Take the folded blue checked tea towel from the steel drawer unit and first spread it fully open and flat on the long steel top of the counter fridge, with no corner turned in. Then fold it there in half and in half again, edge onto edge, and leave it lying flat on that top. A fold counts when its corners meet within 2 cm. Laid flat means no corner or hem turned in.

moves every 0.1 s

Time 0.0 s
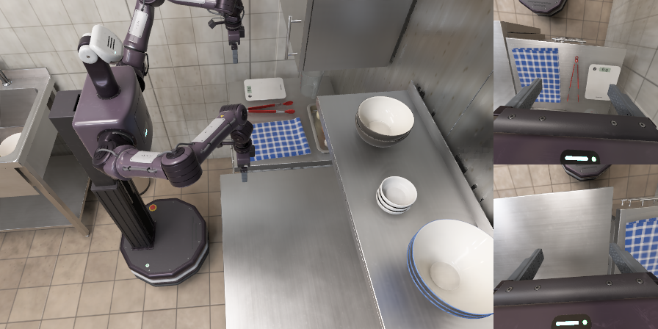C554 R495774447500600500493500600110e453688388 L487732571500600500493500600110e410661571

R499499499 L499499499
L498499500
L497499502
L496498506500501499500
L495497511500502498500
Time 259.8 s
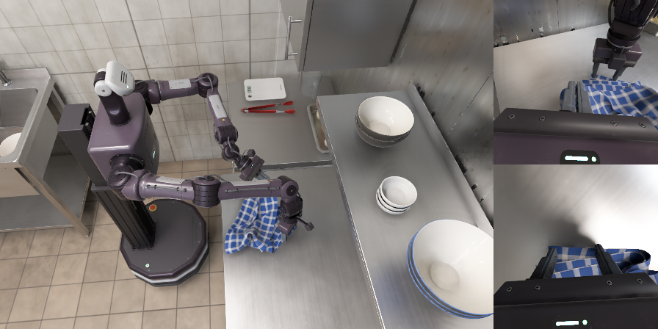C554 R541828402504600495441499419062e464741401 L524798442578543454448501414002e454757551

R496504499499501501490
hold
R495504498499500500490
R494504498499500500490
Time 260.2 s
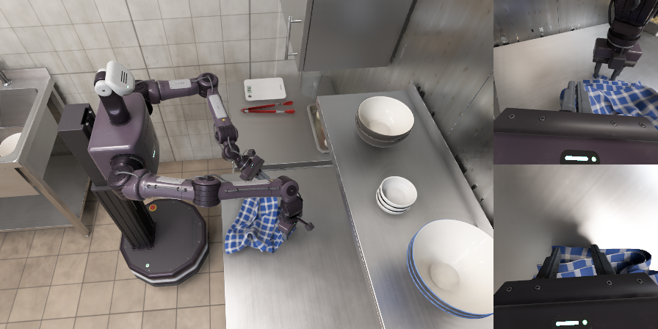C554 R541829402505600495441499419050e464741400 L524798442578543454448501414002e454757551

R494504498499500501490
R495504498499500501495
hold
hold
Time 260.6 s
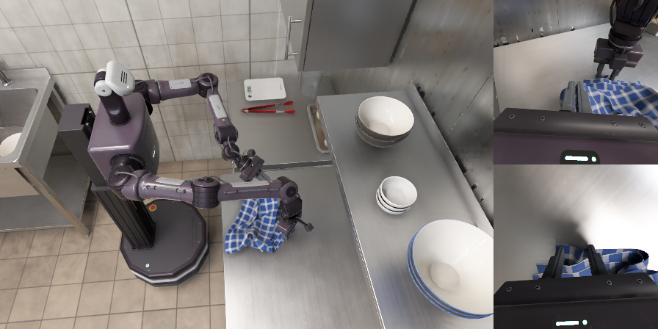C554 R540829402505600495441499419037e463741399 L524798442578543454448501414002e454757551

R496504499499500501492
hold
hold
hold
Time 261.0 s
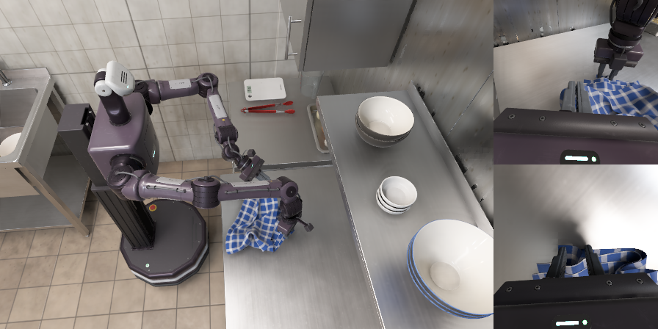C554 R540829402504600495441499419030e463741400 L524798442578543454448501414002e454757551

R496504499499500501490
R496504499499500501490
hold
hold
R496504499499500500493
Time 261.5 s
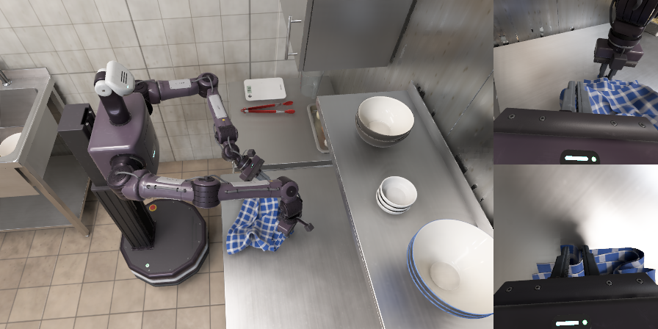C554 R540829402504600495441499419020e464741400 L524798442578543454448501414002e454757551

hold
hold
R496504499499501501500
hold
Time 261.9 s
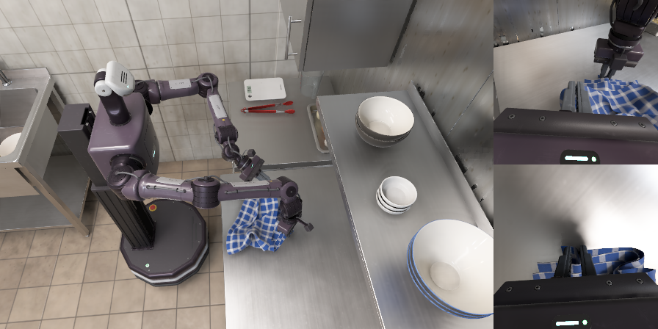C554 R540829402504600495440499420013e463741400 L524798442578543454448501414002e454757551

hold
R496504499499500501493
R496504499499500501493
R496504500499500500495
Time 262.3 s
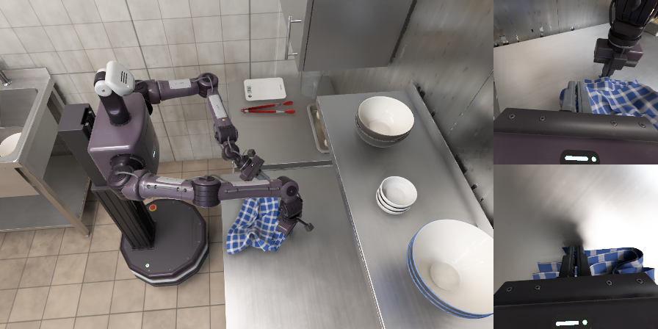C554 R540829401504600494440498420003e464741401 L524798442578543454448501414002e454757551

hold
hold
hold
hold
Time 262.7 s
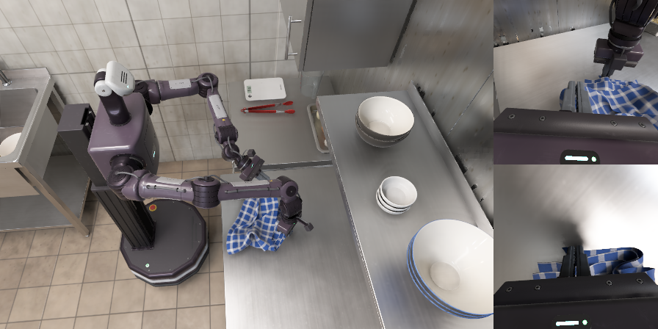C554 R540829402504600494440498420002e463741400 L524798442578543454448501414002e454757551

hold
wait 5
R495488496499511497500 L499490501
R493471492498521493500 L499481501
R494460491499524490500 L498477500
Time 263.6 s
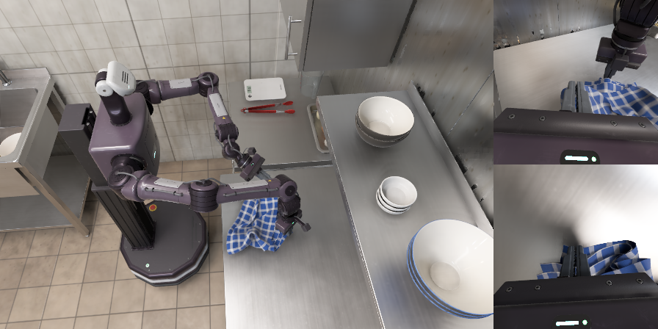C554 R540823400508599491428500430002e461736393 L525794442578543454448501414002e454756551

R493459492500523489500 L497478501
R493459491501522488500 L496477503499500499500
R493460490501520487500 L496475504498500498500
R491460488502518486500 L493473504498500497500
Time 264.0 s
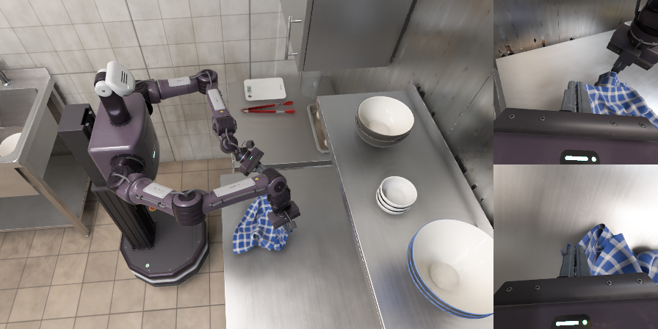C554 R537807396522597488412514455002e452728378 L524785442578541453448501414002e454753553

R490459486502517485500e474487472 L490472506497500496500
R489458485503516484500 L488470506497500496500
R489458486503515484500 L488470507497500495500
R489459485504514483500 L488469507497500495500
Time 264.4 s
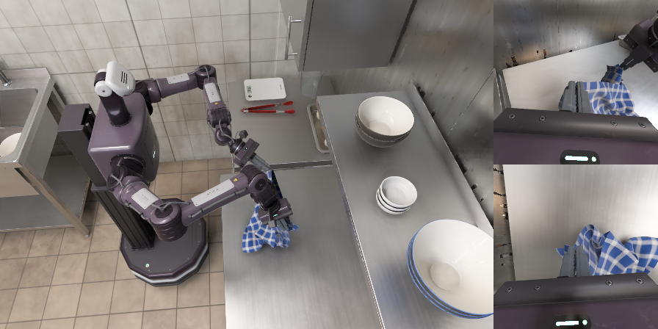C554 R533787388543589483410540482002e438724364 L519771445581534451448501414002e453750557

R490459485506513482500 L488470507497501495500
R490460484507513481500 L489470507497501495500
R490461484508512481500 L489470506497500495500e497490507
R491461484509511481500 L491470507497499495500
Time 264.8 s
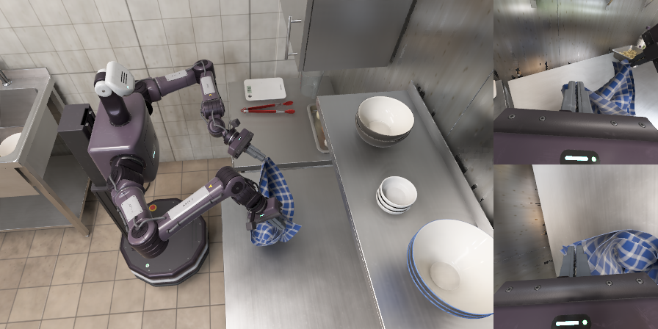C554 R529769381563575481424565504002e425728353 L514758447582525449447501415002e451746561

R491462483510511480500 L492471507497499494500
R492465482511510480500 L493472507498499495500
R493465481512509481500 L494471507498499495500
R493465479513509481500 L495472507498499495500
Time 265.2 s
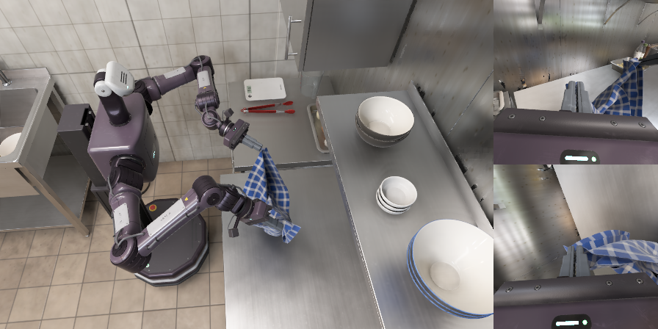C554 R525753372580557481449581528002e412736346 L512745450585517450449502414002e449743564

R493467479514510481500 L497472508498498495500
R494468479514510481500 L498472508497497496500
R495468478514510481500 L498473507497497496500
R495469477515510482500 L498472507498498496500
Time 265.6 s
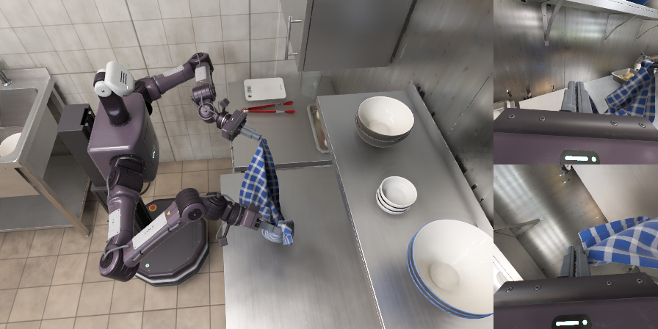C554 R523739362591536478479583552002e402745342 L511733453587509452452502412002e449740564

R495470477515510482500 L498472508498498496500
R495470478515510482500 L499474508497497496500
R495472479516509482500 L499476508497497495500
R496475479516508482500 L499479508498497496500
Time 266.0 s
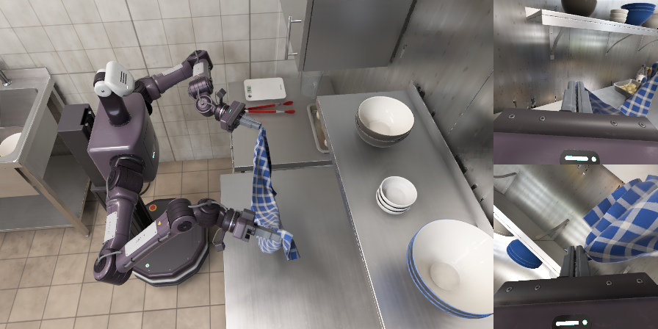C554 R522726351594517471509569572002e396750342 L511722456589502455455502411002e448736564

R496478479516508482500e493513500 L499482508498497496500
R497481480517507481500e495511500 L500484507497497496500e498493502
R499482481517506481500e495507501 L501487508497497496500
R499486481517506482500 L501490508497497496500
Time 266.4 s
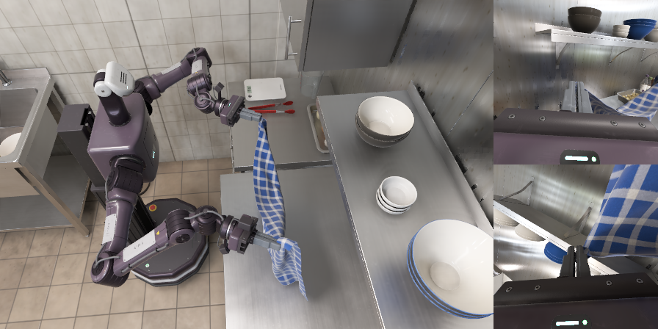C554 R521718342593500463534542584002e393755342 L512715459591495459459501409002e447734565

R499488482517506481500 L501492508498497497500
R500489482517506481500 L501492508498496497500
R499489483516505482500 L501493508497496497500
R499493490510503489500 L499496505498498498500
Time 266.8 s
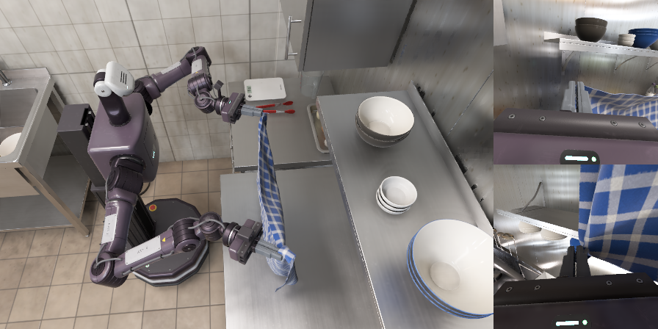C554 R522713333587485453548507587002e392756342 L513712461593490464464499407002e446733566

R499497498503501496500
R498498502
hold
L499499501
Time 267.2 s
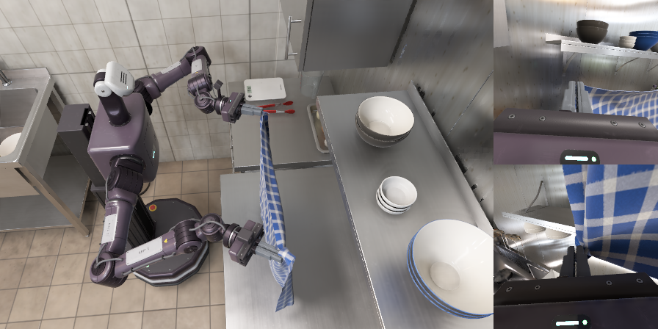C554 R522713332586484452549503587002e392755342 L513712462593489465464499407002e446733566

R499499501
hold
hold
hold
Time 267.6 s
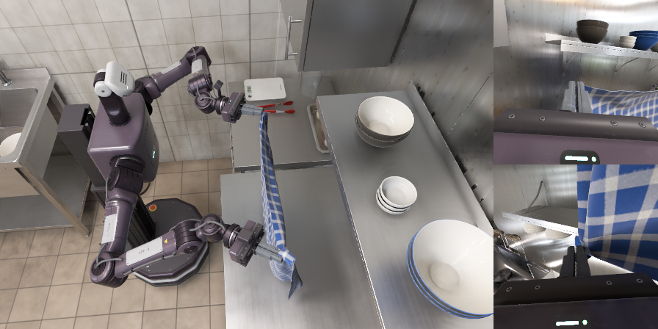C554 R522713332586484452549503587002e392755342 L513712462593489465464499407002e446733566

hold
hold
hold
hold
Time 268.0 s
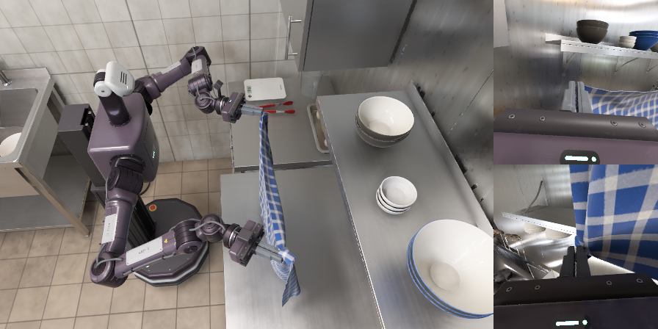C554 R522713332586484452549503587002e392755342 L513712462593489465464499407002e446733566

hold
hold
hold
hold
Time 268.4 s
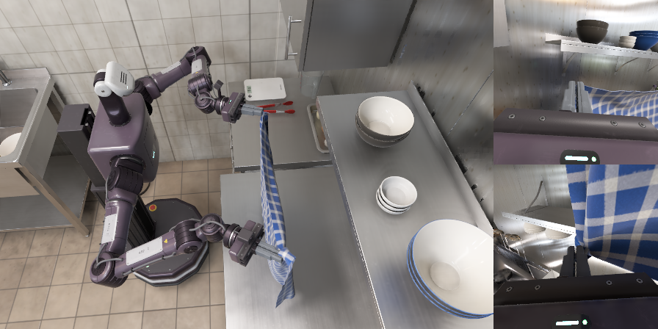C554 R522713332586484452549503587002e392755342 L513712462593489465464499407002e446733566

hold
hold
hold
hold
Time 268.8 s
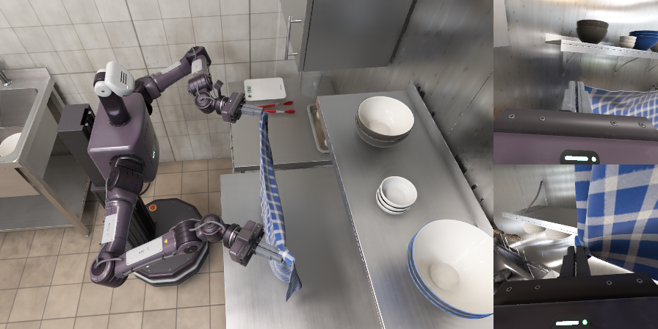C554 R522713332586484452549503587002e392755342 L513712462593489465464499407002e446733566

hold
hold
hold
hold
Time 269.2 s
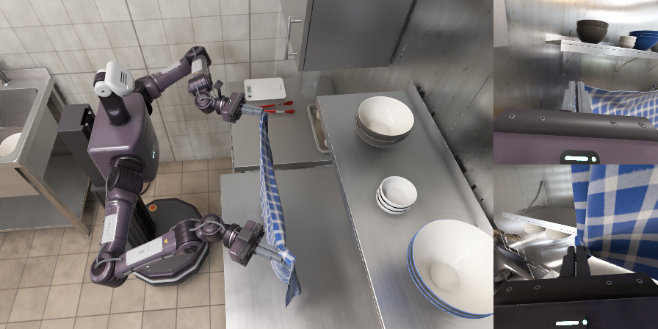C554 R522713332586484452549503587002e392755342 L513712462593489465464499407002e446733566

hold
hold
hold
hold
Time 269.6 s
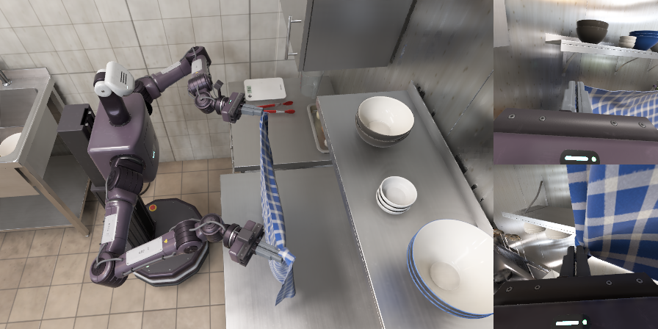C554 R522713332586484452549503587002e392755342 L513712462593489465464499407002e446733566

hold
hold
hold
hold
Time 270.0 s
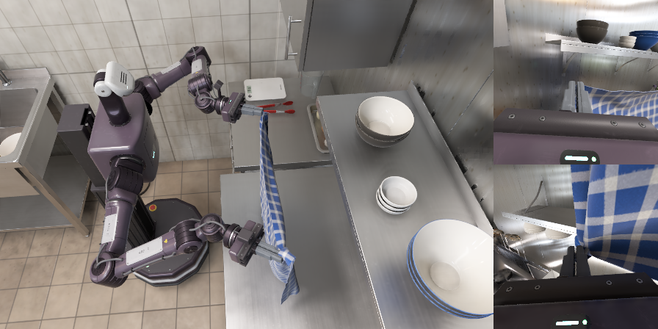C554 R522713332586484452549503587002e392755342 L513712462593489465464499407002e446733566

hold
hold
hold
hold
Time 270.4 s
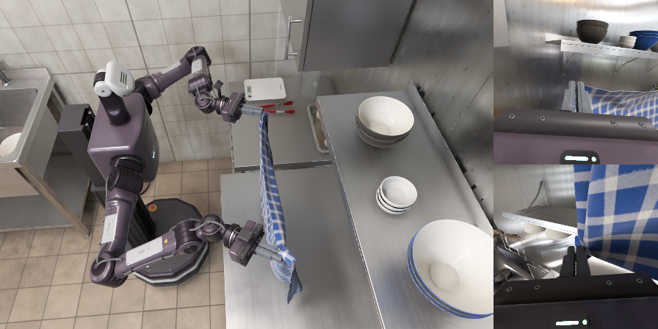C554 R522713332586484452549503587002e392755342 L513712462593489465464499407002e446733566

hold
hold
hold
hold
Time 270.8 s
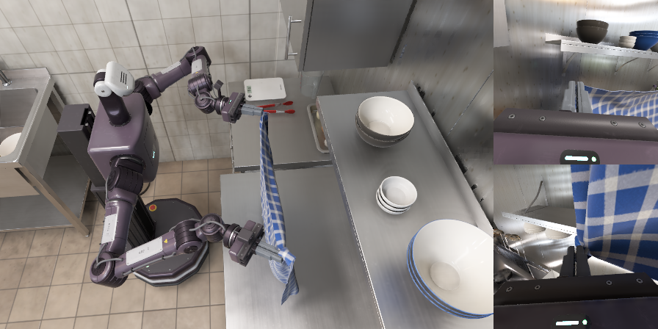C554 R522713332586484452549503587002e392755342 L513712462593489465464499407002e446733566

hold
hold
hold
hold
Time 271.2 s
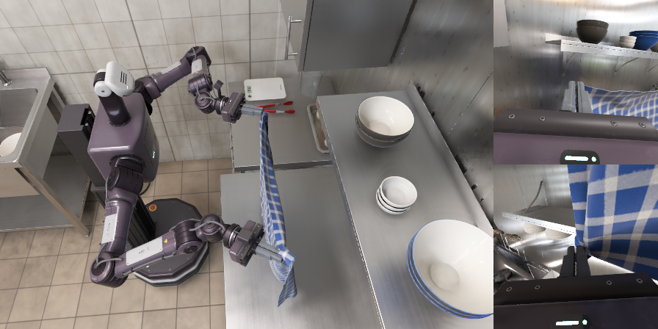C554 R522713332586484452549503587002e392755342 L513712462593489465464499407002e446733566

hold
hold
hold
hold
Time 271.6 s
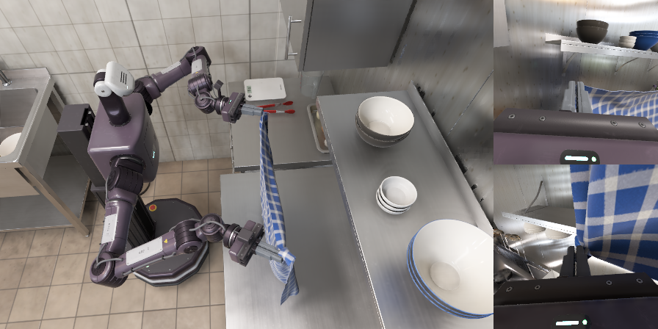C554 R522713332586484452549503587002e392755342 L513712462593489465464499407002e446733566

hold
hold
hold
hold
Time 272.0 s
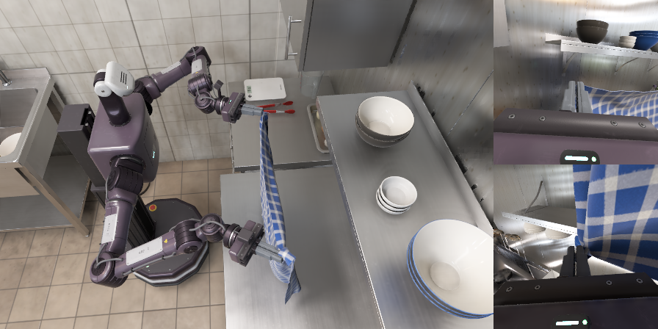C554 R522713332586484452549503587002e392755342 L513712462593489465464499407002e446733566

hold
hold
hold
hold
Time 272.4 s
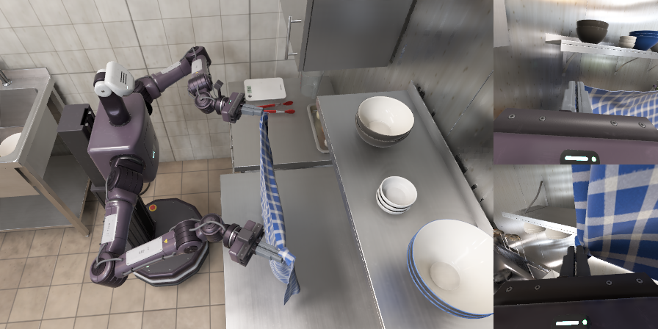C554 R522713332586484452549503587002e392755342 L513712462593489465464499407002e446733566

hold
hold
hold
hold
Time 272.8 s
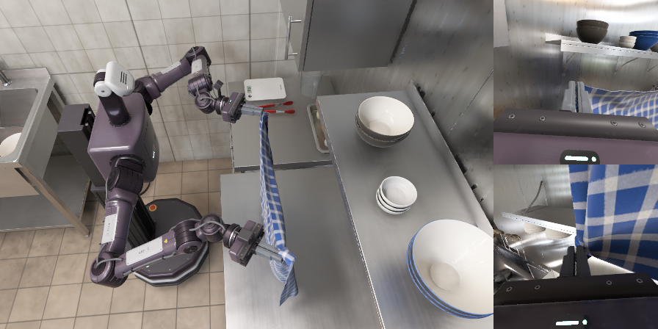C554 R522713332586484452549503587002e392755342 L513712462593489465464499407002e446733566

hold
hold
hold
hold
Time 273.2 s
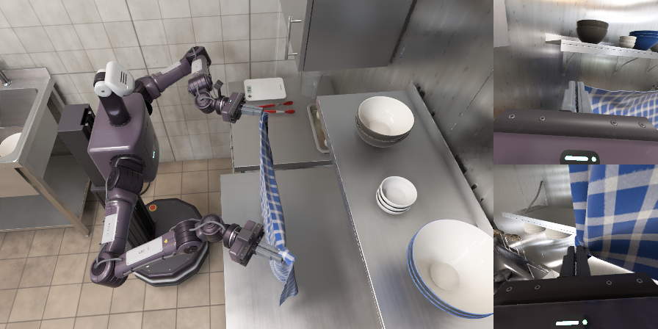C554 R522713332586484452549503587002e392755342 L513712462593489465464499407002e446733566

hold
hold
hold
hold
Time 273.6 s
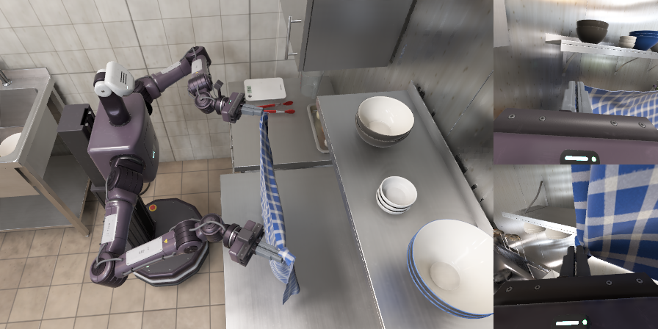C554 R522713332586484452549503587002e392755342 L513712462593489465464499407002e446733566

hold
hold
hold
hold
hold
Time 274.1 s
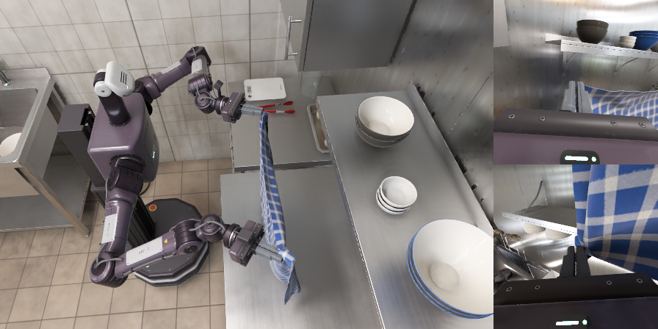C554 R522713332586484452549503587002e392755342 L513712462593489465464499407002e446733566

R503496500500499497500 L504497501496503499500
R507493500500498494500 L511495501492506499500
R509493500500498493500 L514494502490507497500
R509493499499498492500 L513494502490506495500
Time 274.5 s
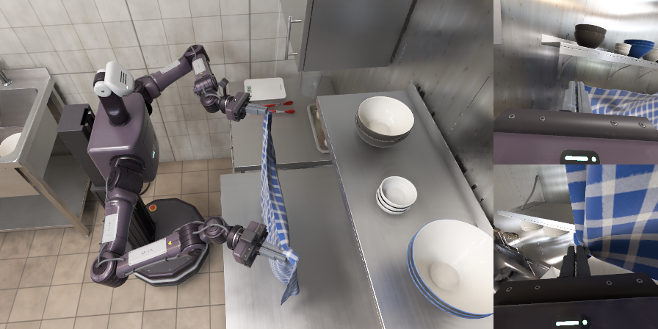C554 R525711332586478454548500588002e394754342 L517710462590484460458491410002e444734570

R508492499499498492500 L512494502490504494500
R508493499499498493500 L513494502490503493500
R512494500498499495500 L516495502492501493500
R518495501498499497500 L520496503495499494500
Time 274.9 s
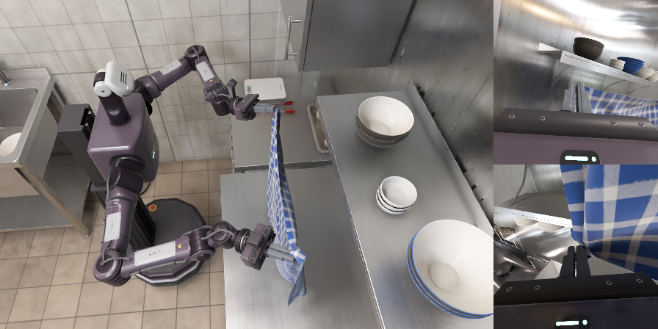C554 R530709331585469457545498589002e397751342 L525708462586470459453483413002e445734569

R524497502498500499500 L525498503498497496500
R528498504 L529499504501496497500
R530499504498500501500 L530499504502496498500
R530499504498500502500e528478509 L530499504502497499500
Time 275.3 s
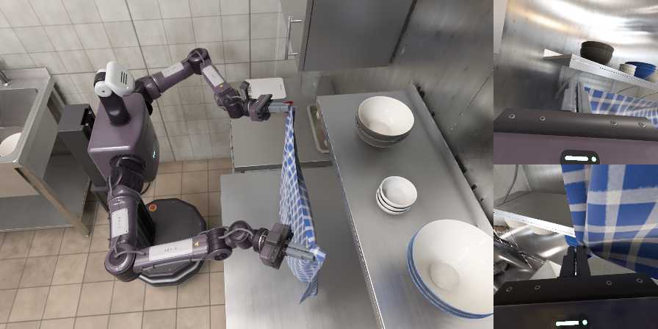C554 R543708332585467458545500589002e408744344 L538708463586465463457486411002e448734563

R530498504498500501500 L530499503503496499500
R529496503498500501500 L530499504503496499500
R530500503498500501500 L530499504503496499500
R530499504498500500500 L530499503503496499500
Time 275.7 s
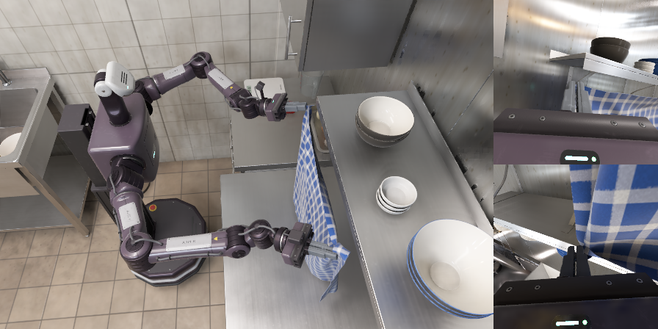C554 R558708332585468459545504589002e420736349 L552708464588466467462491408002e451734556

R530499504498500500500 L530499503503496498500
R528499504498499500500 L527499504503496498500
R516499503 L515499503
L503499502501499500500
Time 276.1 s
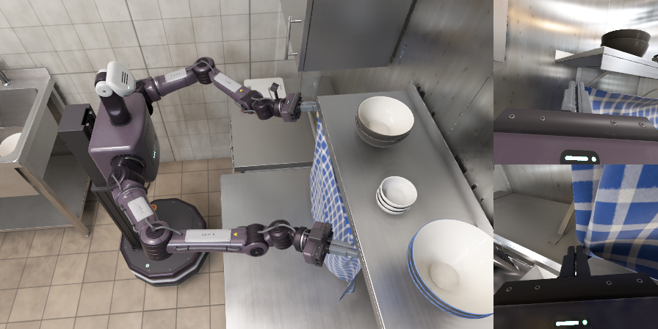C554 R570709333586467461544507590002e432733356 L565708464589465469466495406002e454735548

hold
L496497502
hold
hold
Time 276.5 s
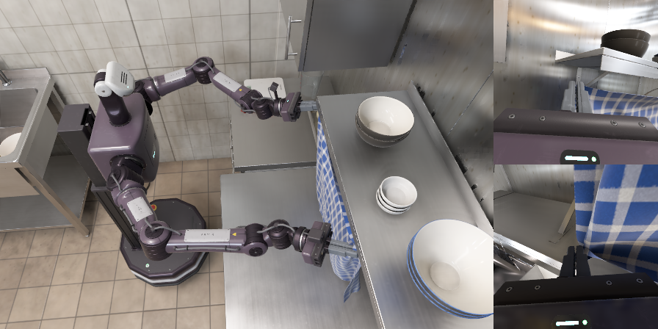C554 R569708333586467460544506590002e431733355 L564708465589466470466496406002e454734549

R500500502
R499499502 L499499502
hold
hold
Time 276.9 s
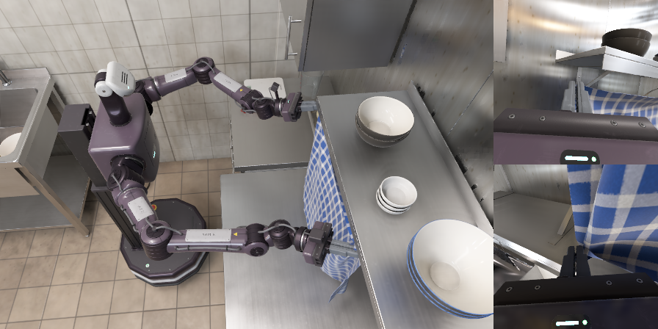C554 R570709334586467461544507590002e432733356 L565708465589466470466496406002e454735548

hold
hold
hold
hold
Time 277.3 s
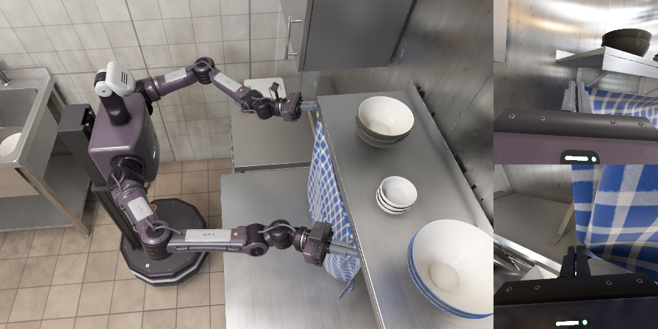C554 R570709334586467460544506590002e432733356 L564708465589466470466496406002e454735548

hold
hold
hold
hold
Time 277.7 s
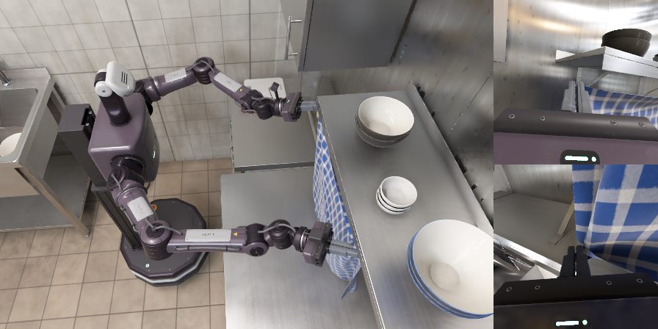C554 R570709334586467461544507590002e432733356 L564708465589466470466496406002e454735548

hold
hold
hold
hold
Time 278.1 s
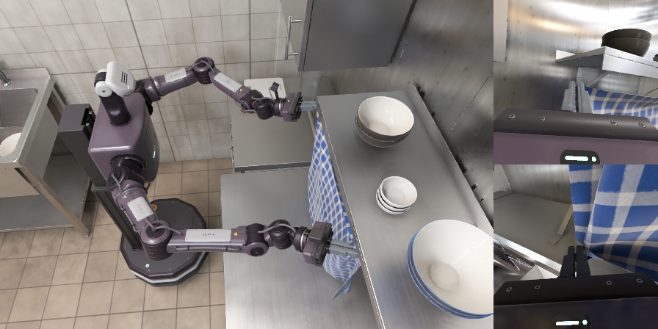C554 R570709334586467461544507590002e432733356 L564708465589466470466496406002e454735548

hold
hold
hold
hold
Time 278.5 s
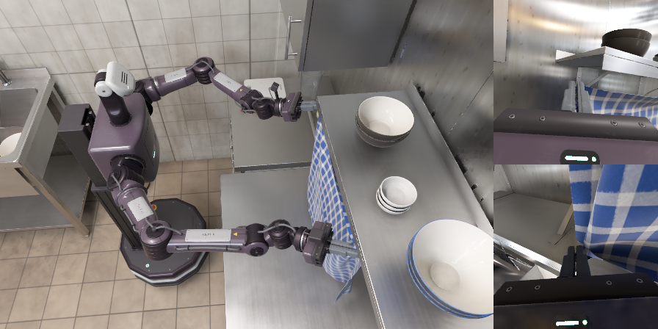C554 R570709334586467461544507590002e432733356 L564708465589466470466496406002e454735548

hold
hold
hold
hold
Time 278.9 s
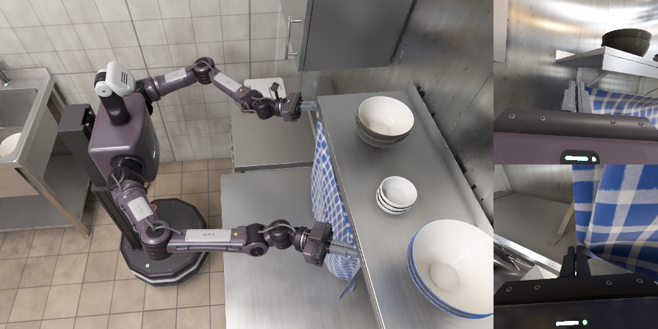C554 R570709334586467461544507590002e432733356 L564708465589466470466496406002e454735548

hold
hold
hold
hold
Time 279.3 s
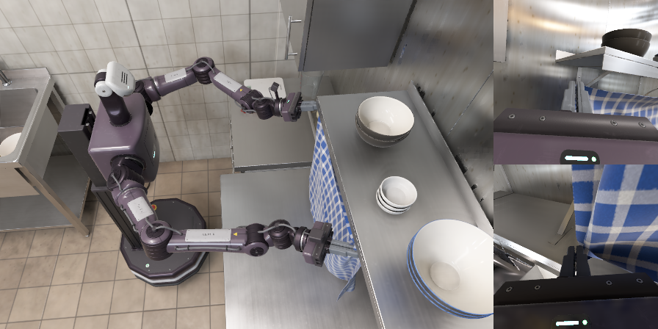C554 R570709334586467461544507590002e432733356 L564708465589466470466496406002e454735548

hold
hold
hold
hold
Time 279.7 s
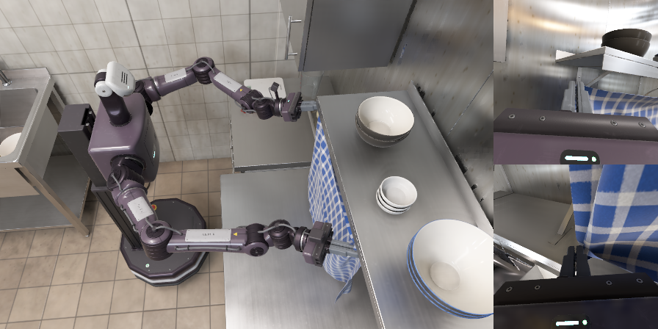C554 R570709334586467461544507590002e432733356 L564708465589466470466496406002e454735548

hold
hold
hold
hold
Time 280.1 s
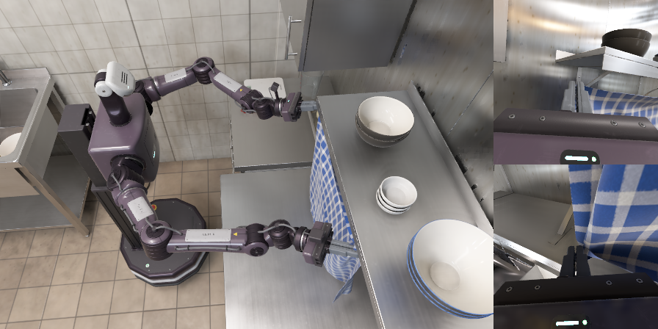C554 R570709334586467461544507590002e432733356 L564708465589466470466496406002e454735548

hold
hold
hold
hold
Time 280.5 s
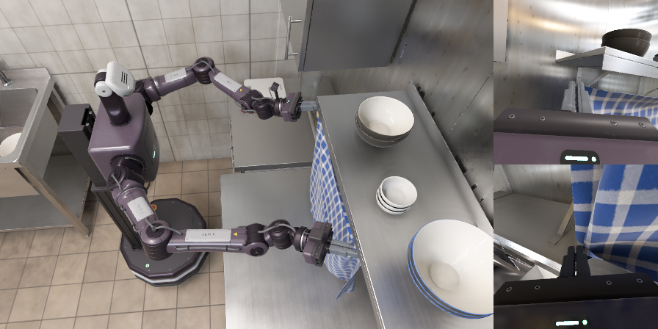C554 R570709334586467461544507590002e432733356 L564708465589466470466496406002e454735548

hold
hold
hold
hold
